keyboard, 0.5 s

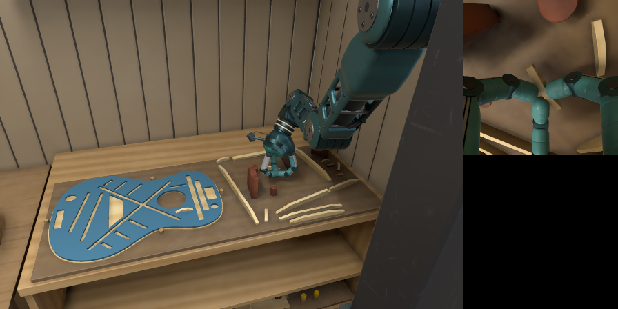R 146 626 905, 0 100 0, 80 0 60, 9, tips 0 -12 135, 13 7 137, -10 6 136. Base. Camera 665, 0 52 85, 100 0 0

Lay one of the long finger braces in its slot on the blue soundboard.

> a6 r14 w1 k1 e1 j1 x9 index -1 0 -1
